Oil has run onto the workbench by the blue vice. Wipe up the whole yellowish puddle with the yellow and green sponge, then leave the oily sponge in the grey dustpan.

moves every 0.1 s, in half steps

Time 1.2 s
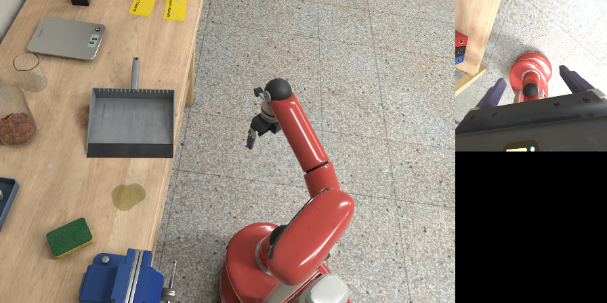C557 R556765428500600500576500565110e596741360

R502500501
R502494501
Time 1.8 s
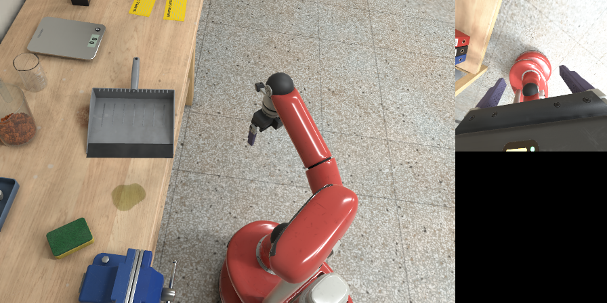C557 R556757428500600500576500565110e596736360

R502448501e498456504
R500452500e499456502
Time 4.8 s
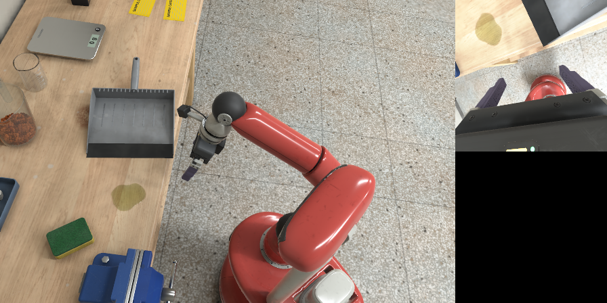C557 R497728379465594493516513598110e593713361

R413492431502470519500
R413492431501470518500
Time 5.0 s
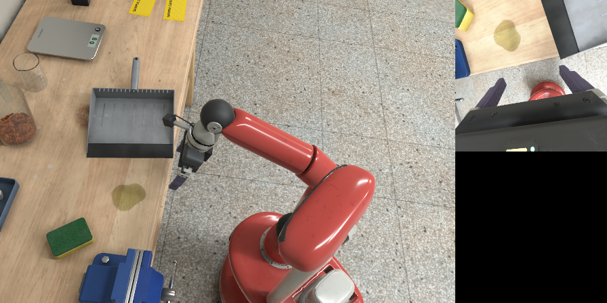C557 R488727372460591490504512599110e589712363

R413492431501472516500
R412494433501472516500
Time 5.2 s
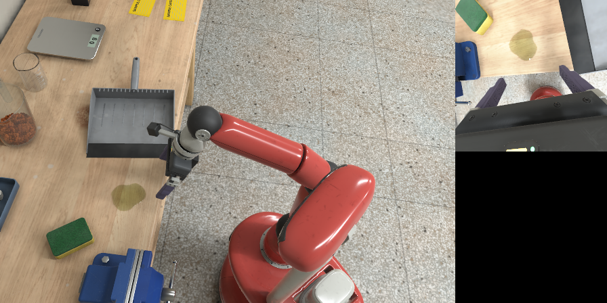C557 R479727365457589487494512599110e584712365

R412496433502472519500
R411498434502470519500
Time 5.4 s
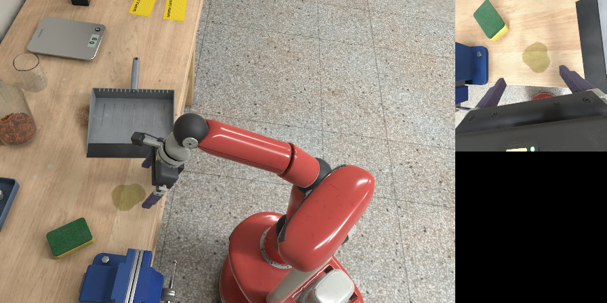C557 R469727358453587483483510598110e578713367

R411496434503470517500
R410498434501472516500
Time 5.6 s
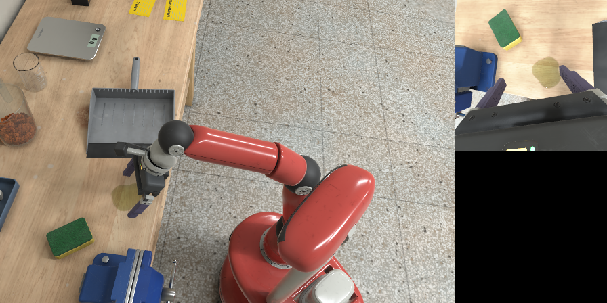C557 R460726351451584479472508596110e570714368

R410498434501472518500
R413498435501472518500
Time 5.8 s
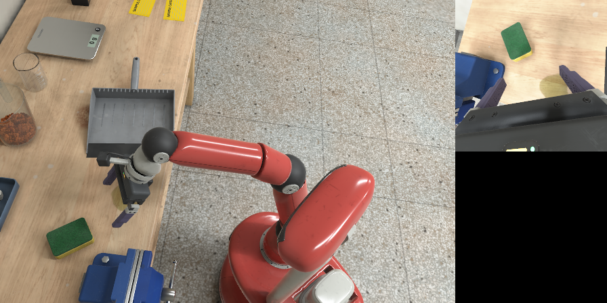C557 R451727344448581474462506592110e561716370

R420498441501474516500
R428500447502478514500
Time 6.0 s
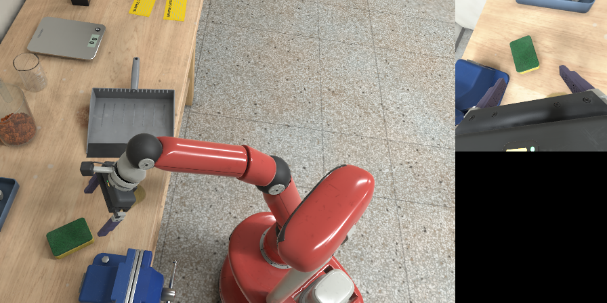C557 R442727338447579470454503589110e552719370

R447500458501482512500
R465498471500488509500
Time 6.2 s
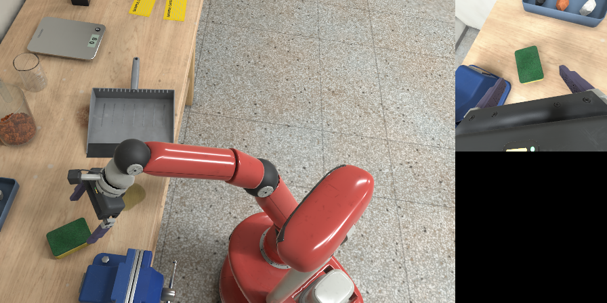C557 R437727334446577467449501586110e545722369

R484496486500494504500
hold
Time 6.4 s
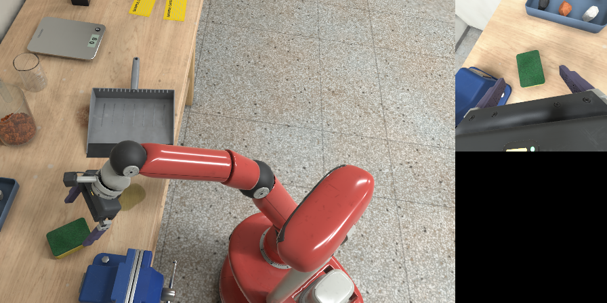C557 R435727333446577466447500585110e543724368

hold
hold
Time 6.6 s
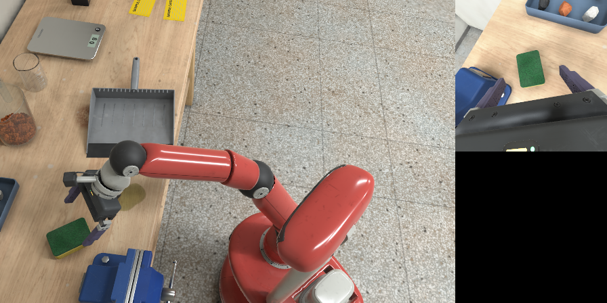C557 R435727333446577466447500585110e542724368

hold
R504498502
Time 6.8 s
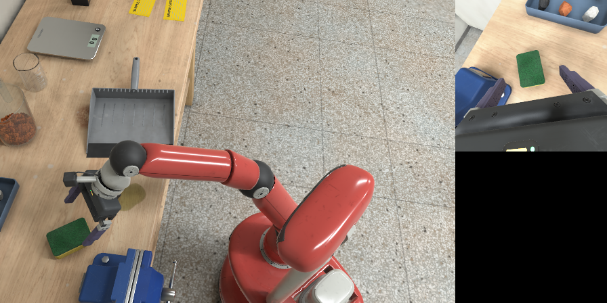C557 R435727333446577466447500585110e542724368

R506496501
hold
